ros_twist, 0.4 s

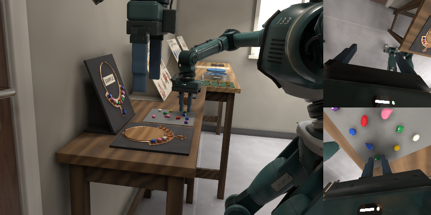R 395 -255 24, -1 -1 -100, 96 -27 -1, 22. L 412 435 263, 0 0 -100, 0 -100 0, 110. Base. Camera 309 927 349, 15 -95 -26, -99 -17 4

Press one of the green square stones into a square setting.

right_twist: {linear: {x: 0.000, y: 0.000, z: -0.008}, angular: {x: 0.00, y: 0.00, z: 0.00}}
right_gripper: {position: 0.022}
left_twist: {linear: {x: 0.000, y: 0.000, z: 0.000}, angular: {x: 0.00, y: 0.00, z: 0.00}}
left_gripper: {position: 0.110}
cmd_vel: {linear: {x: 0.000, y: 0.000}, angular: {z: 0.000}}
